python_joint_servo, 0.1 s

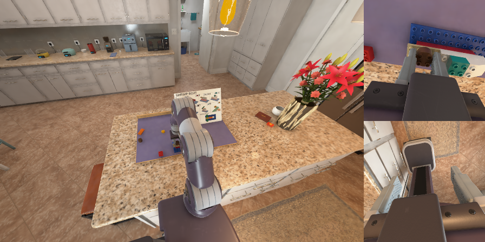R joints -15 1 6 125 0 48 15, 329 -115 1220, 0 0 -100, 0 -100 0, 94. L joints 91 37 33 81 0 28 -2, 55 608 990, 0 0 -100, 100 -1 0, 30. Torso joints 864. Base. Head 76 45. Camera -40 81 1743, 17 69 -70, 97 -24 0
right.servo_j([-0.265, 0.012, 0.110, 2.185, 0.000, 0.836, 0.265])
right.gripper.move(0.094)
left.servo_j([1.585, 0.654, 0.570, 1.418, 0.007, 0.497, -0.032])
left.gripper.move(0.030)
torso.move(0.864)
base.move(0.000, 0.000, 0.000)
head.move(1.327, 0.781)

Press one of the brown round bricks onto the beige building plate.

right.servo_j([-0.267, 0.011, 0.109, 2.185, 0.000, 0.837, 0.267])
left.servo_j([1.596, 0.657, 0.572, 1.417, 0.007, 0.492, -0.043])
left.gripper.move(0.000)
